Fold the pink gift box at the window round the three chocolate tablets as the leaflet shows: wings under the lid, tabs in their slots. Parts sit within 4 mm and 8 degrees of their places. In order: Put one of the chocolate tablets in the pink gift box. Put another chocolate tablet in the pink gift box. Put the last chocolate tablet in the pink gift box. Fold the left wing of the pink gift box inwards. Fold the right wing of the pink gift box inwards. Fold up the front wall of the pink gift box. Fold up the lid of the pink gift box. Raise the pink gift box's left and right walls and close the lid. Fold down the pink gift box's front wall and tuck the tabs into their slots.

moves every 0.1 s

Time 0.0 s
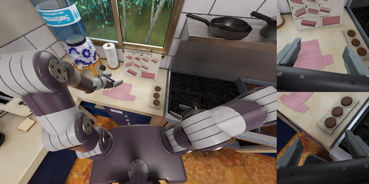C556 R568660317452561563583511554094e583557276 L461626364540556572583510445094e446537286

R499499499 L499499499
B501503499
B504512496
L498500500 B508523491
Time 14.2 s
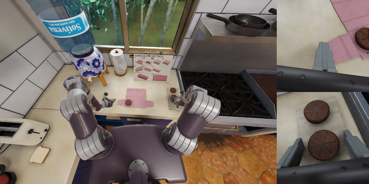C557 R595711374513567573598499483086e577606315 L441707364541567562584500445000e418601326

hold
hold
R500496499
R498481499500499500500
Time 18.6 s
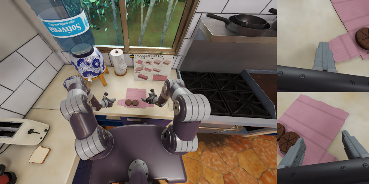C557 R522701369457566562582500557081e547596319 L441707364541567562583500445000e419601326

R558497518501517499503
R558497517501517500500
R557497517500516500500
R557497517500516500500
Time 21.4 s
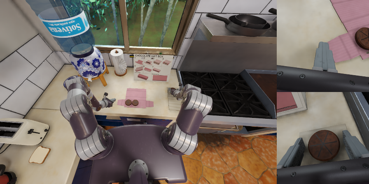C557 R598711397509564576599500488069e577614323 L441707364541567562584500445000e418601326

hold
hold
R500496499
R499482498
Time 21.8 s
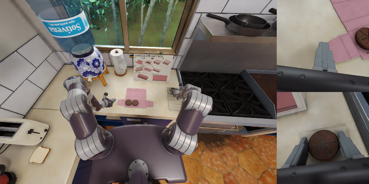C557 R598710396509564576599500488065e577613322 L441707364541567562584500445000e418601325

R494469497500498500500
R478472491500492500500
R461485484500486500500
R452496480500483500500
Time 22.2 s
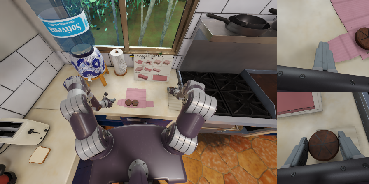C557 R587701392499564577600500501065e574602321 L441707364541567562584500445000e418601326

R448502478500482500500
R447504477500481501500
R447504477500481501500
R447504476500481501500
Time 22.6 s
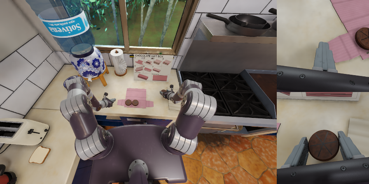C557 R564703383479564574596500527065e569600319 L441707364541567562584500445000e418601326

R447504475500481500500
R448504476500481500500
R447504476500480501500
R447504475500480501500
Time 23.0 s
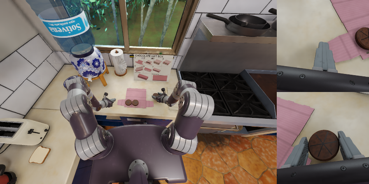C557 R542705373460565565585500553065e562600320 L441707364541567562584500445000e419601326

R448504474500481501500
R447504474500481501500
R447504474500481501500
R448504474500481501500
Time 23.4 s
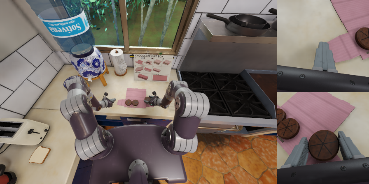C557 R520707363444565552568500573065e553601321 L441707364541567562584500445000e419601326

R452503475500482500500
R470502483500488500500
R489500492
hold
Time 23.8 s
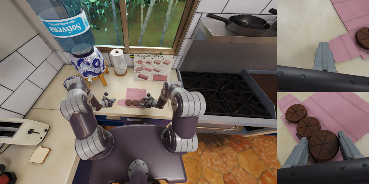C557 R510708357437565544557500582065e547602321 L441707364541567562584500445000e419601326

hold
R500505499
R499510499
R499512499
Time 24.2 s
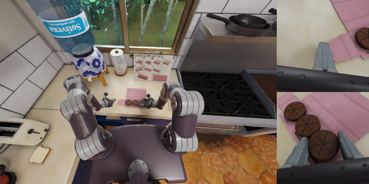C557 R509711358437564543557500582065e546605322 L441707364541567562584500445000e419601326

R500511499501500500514
R500507498501500500513
hold
hold
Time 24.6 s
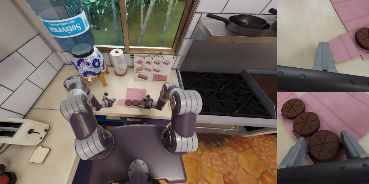C556 R509713357437564544557500582078e546608322 L441707364541567562584500445000e419601326

R501498499
R501487499
R503475500500501500487
R512473499499506500500
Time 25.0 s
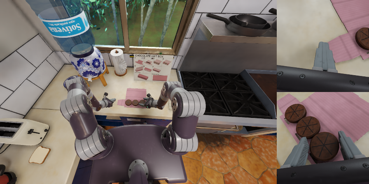C557 R510707357438564545559500581067e546603321 L441708364541567562583500445000e419601325

R523477499499512500490
R531486500500515500490
R534495500500517499490
R536499501499518499490
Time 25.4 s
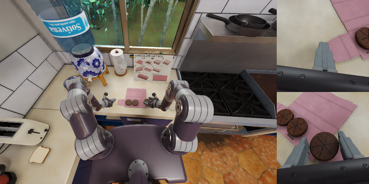C556 R523702358450565557575500566065e551596317 L441707365541567562583500445000e418601326

R537501500499518500490
R539503499499517499500
R541507498499516499500
R538513497500511499500
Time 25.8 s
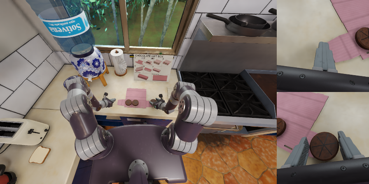C556 R539705357465566566588501547065e558597315 L441707364541567562583500445000e419601326

R531517497500505499500
R518511498
R507504499
R501500499500501500500
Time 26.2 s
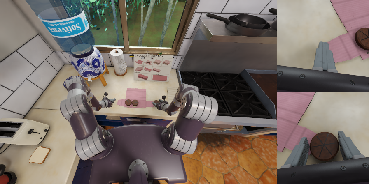C557 R545709357467567567590500545065e563601314 L441707364541567562584500445000e418601326

hold
R498498498500499500500
R486495499500494500500
R471492500500489500500
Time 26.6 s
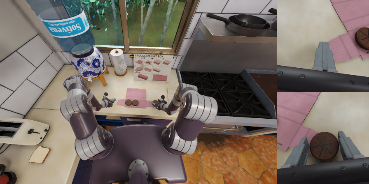C556 R541708357463567565587500549065e562601315 L441707365541567562584500445000e418601326

R461494499500485500500
R457497499500483500500
R456499499500482500500
R457500498500481501500
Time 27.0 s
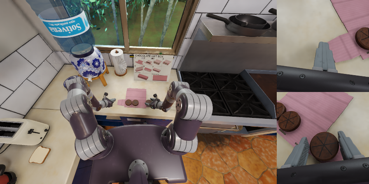C557 R523707357449567554572500569065e554599318 L441707364541567562584500445000e419601326

R458500498500482501500
R460499498500483501500
R475499498500489500500
hold
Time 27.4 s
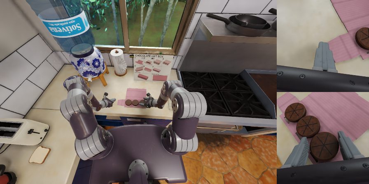C557 R510707357440567543558500582065e546600321 L441708364541567562584500445000e419601326

R500499498
hold
hold
hold
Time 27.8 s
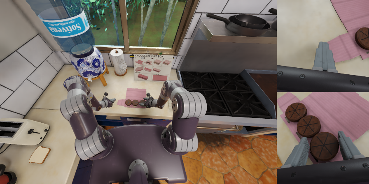C557 R510707357439567543557500582065e546600321 L441707364541567562584500445000e419601326

R499503500
R498508500
R499507500
R500504500500500500514
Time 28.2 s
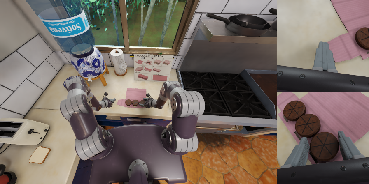C557 R509710357439567542557500582065e545603321 L441707364541567562584500445000e419601326

R501501499500500500513
hold
hold
R500497500
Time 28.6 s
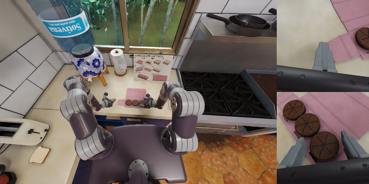C557 R510710357439567542557500582078e545603322 L441707364541567562584500445000e419601326

R501487499
R505478499500502500500
R519481500500509501500
R533489500501515501497
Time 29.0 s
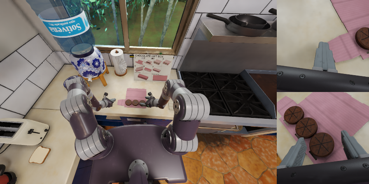C557 R515703357443567548564500577077e547597320 L441707364541567562583500445000e419601326

R541495500501518500500
R543499500500519500480
R546503500500520500500
R547507500500519500460
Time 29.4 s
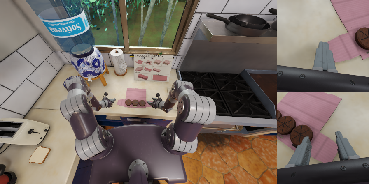C557 R533704358458566562583501556041e555596316 L441707364541567562583500445000e419601326

R544512498500516499460
R538516497500511499475
R523511497500506499500
R509504498
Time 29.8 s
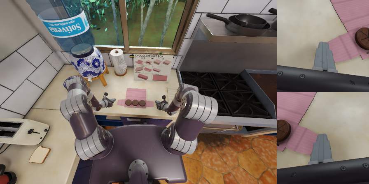C557 R545709357466566567589500545000e563601314 L441707364541567562584500445000e418601326

hold
hold
hold
hold
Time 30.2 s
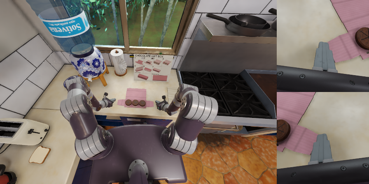C557 R546709357467567567590500544000e564601314 L441707364541567562584500445000e419601326

R495505500 L506505500
R491510500 L510510500
R493510500 L507510500
R498507499500500501500 L503507499
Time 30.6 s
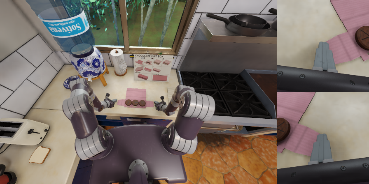C557 R543713358467567567590500544000e561605315 L444711365541567562583500445000e421604327

R500505499 L500505499
R500504498500500500500 L500504498
R500504498 L500503498
R500503499 L500503499
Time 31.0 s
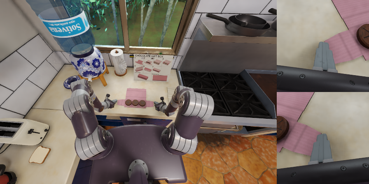C556 R543714358467566567590500545000e562607316 L444713365541567562583500445000e421606328

hold
R500503500
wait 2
R499501500 L501501500
R497500500 L503499499
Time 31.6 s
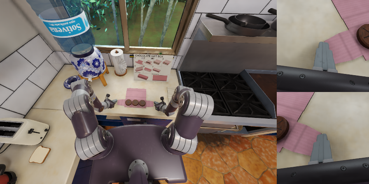C556 R543714358467566567590500544000e562607316 L444713365541567562583500445000e420607328

R494500500 L507499499
R492499500 L508499499
R500499499500500500514 L500499499
R500499499500500500505
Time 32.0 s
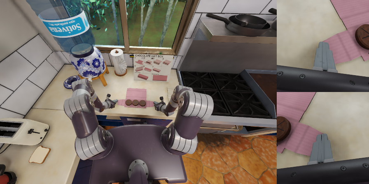C556 R542714358467567567590500544013e560607316 L445713365540567562584500445000e422606328

R500499499
hold
hold
hold
R500499498 L501499500500501500500
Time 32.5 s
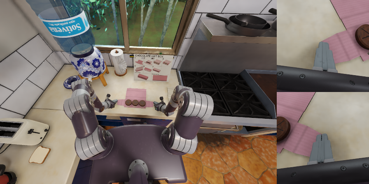C557 R542714357467567567590500544000e561606316 L445713364541567562584500445000e422606327

R498499497500501500500 L501499501
L501500501500501499500
R498500499
R498500500 L501499500
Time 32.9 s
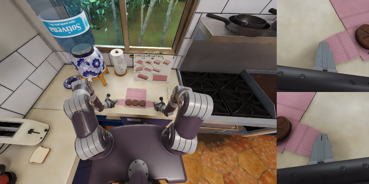C556 R541714357468567567590500543000e560606316 L445713365542567561583499444000e421606328

R498499500
R498499499 L502499499
R498499499 L503499499
R497497499 L503498499
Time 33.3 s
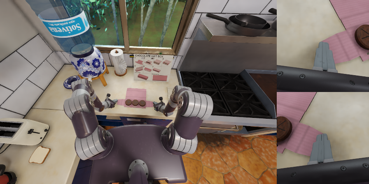C557 R541714357468567567590500543000e559606316 L445713365542567561583500444000e422606328

R497495499 L503495499
R497492499 L504492499
R496490499 L504490498
R494488500 L506488498
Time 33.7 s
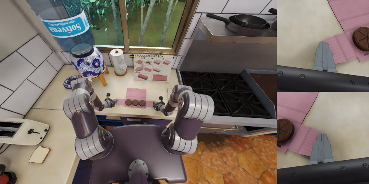C557 R540711357468567567590500543000e558603315 L446710365541567562583500444000e422603328

R492487500 L509487498
R490487500 L511487498
R490489500 L511490498
R502498499 L499498499
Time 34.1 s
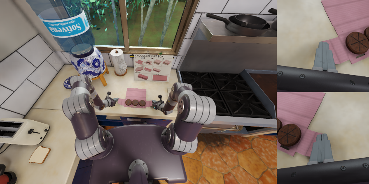C556 R537706357468567567590500543000e555598315 L449705365541567561583500444000e425598328

R515508498 L487508500
R515516498 L486516500
R509519498 L491519499
R504512499 L496512499
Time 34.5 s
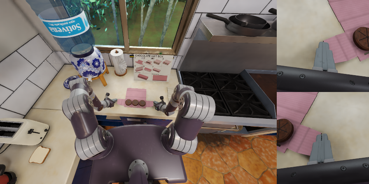C557 R542712357467567567590500544000e560604315 L444711365542567561583499444000e420604327

R501503499 L499503499
hold
hold
hold
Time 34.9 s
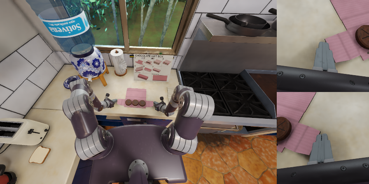C556 R542713357467567567590500544000e560605315 L444712365542567561583499444000e420605327

hold
hold
L501499499
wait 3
R499500499 L503500500499498498500
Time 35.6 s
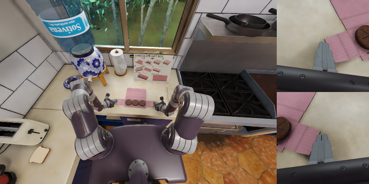C557 R542713357468567567590500544000e560605315 L444712365542567561583499444000e420605327

R498500499 L506500501497495495500
R498500499 L507495500495492492500
L509489498493489490500
L512489498492488489500
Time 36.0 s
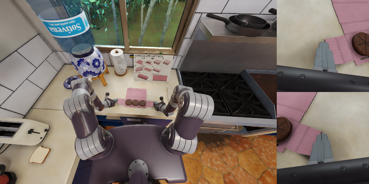C556 R542713357468567567590500543000e560605316 L446710366542567562588487454000e423603328

R499500499500500500500 L514492498492488488500
L515496498492488488500
L515501497492489489500
L512508498493491491500
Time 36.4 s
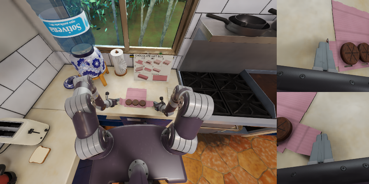C556 R542713357468567567590500543000e560605316 L451708365542567561591467474000e427601330

L507512498496493493500
L504510498498496496500
L504506498
L503502498
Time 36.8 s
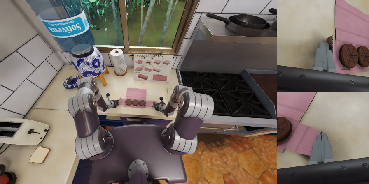C557 R541713357468567567590500543000e560605315 L454712365542567561590460481000e429605331

L503499498
L503494498
L504491498
L507489499
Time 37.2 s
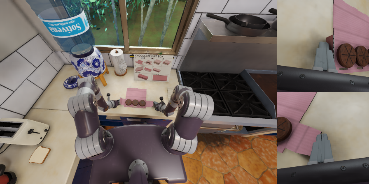C557 R541713357468567567590500543000e560605315 L455710364542567561590461481000e430604331

L510488499
L512490498
L514492498
L516494498
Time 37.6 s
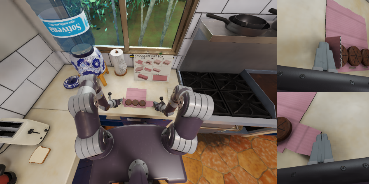C556 R541713357468567567590500543000e559605316 L459706364542567562590461481000e434600331

Re500500501 L516496498e517497497
L511498498
L503496499
L495487500
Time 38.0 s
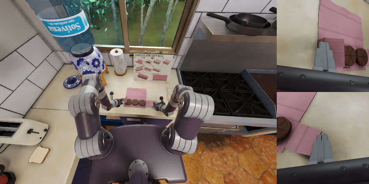C557 R541712357468567567590500543000e559604316 L463704364542567561590461481000e438597330

L491480500
L501488499
L512502498
L515513498
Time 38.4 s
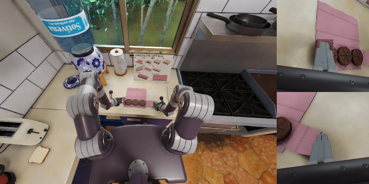C556 R541712357468567567590500543000e560604316 L464700364542567561590461481000e440593330

L512515499
L506509499
L499502499
L487493500500501500500
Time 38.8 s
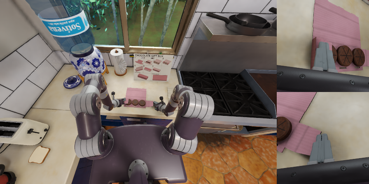C556 R541712357468567567590500543000e559605316 L467703364542566562590461481000e442597331

L476485502500503501500
L473485504502508502500
L475490504503512504500
L477494504504514505500
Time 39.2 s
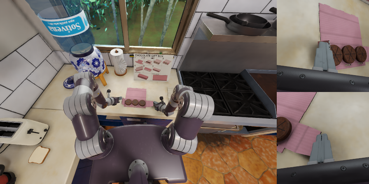C557 R541712357468567567590500543000e560604316 L457699365546567558589464470000e431592328

L480495504504513504500
L488497502502508503500
hold
hold
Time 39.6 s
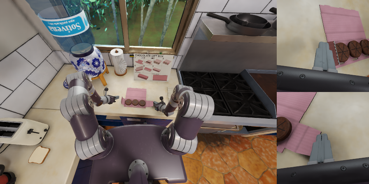C557 R541712357468567567590500543000e560604316 L451698366550567554586470458000e425591326

hold
L501501482504507503500
L501503465507514505500
L503504458507517506500
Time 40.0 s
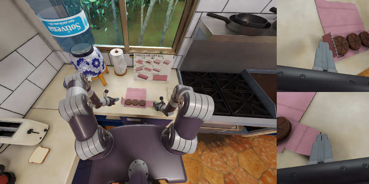C557 R541712357468567567590500543000e559604315 L452698359553566553582475449000e422592324

L507505460507517507500
L520506468507517506500
L534506478506517505500
L547506489505515504500
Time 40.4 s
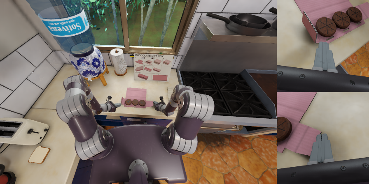C556 R541712357468567567590500543000e560604316 L460701346560566545568488428000e424595324

L554506498504513503500
L557506501503512502500
L557506501503512502500
L555505501504512502500
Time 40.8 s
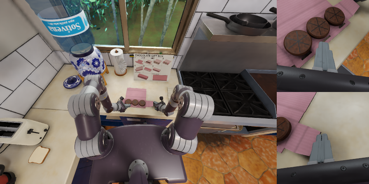C557 R541712357468567567590500543000e559604316 L483704346565567537553495416000e445598329

L553505501504511502500
L538509501503508501500
L520512501501504500500
L507510501
